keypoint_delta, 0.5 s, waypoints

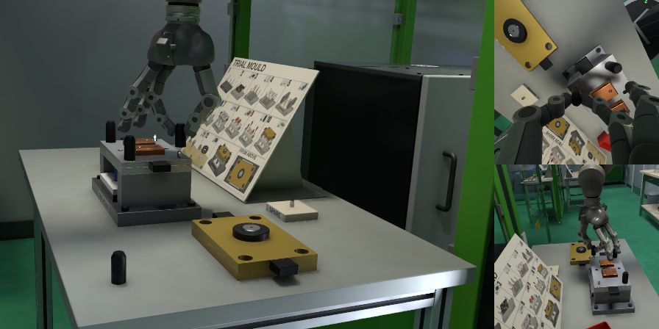R -110 173 1057, 0 100 0, -96 0 28, 13, tips 0 -20 175, 30 95 176, 0 17 177, -30 94 176. Camera 340, 1 22 98, 100 -5 0

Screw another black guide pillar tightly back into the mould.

R499513500488499505514499497t500517493i500500500m500473487r500500500
